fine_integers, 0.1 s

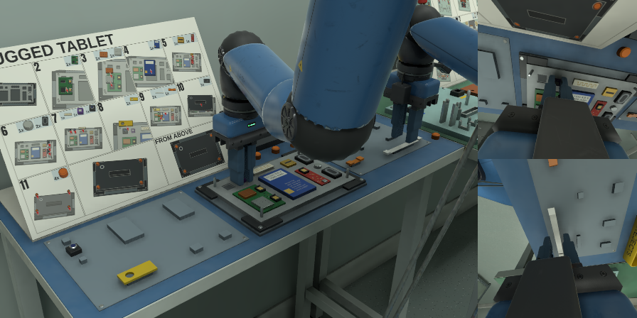R 384 -316 38, -1 0 -100, 100 0 -1, 24. L 473 50 27, 0 0 -100, 0 -100 0, 12. Base. Camera -173 591 487, 69 -57 -45, -64 -77 0
38380,-31557,3829,-22244,-22153,99,2442,47312,4984,2707,-31401,45,22,1171,0,0,0

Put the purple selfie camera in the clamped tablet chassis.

38392,-31550,3817,-22243,-22153,100,2442,47325,4979,2579,-31393,47,15,2171,-1,-4,2
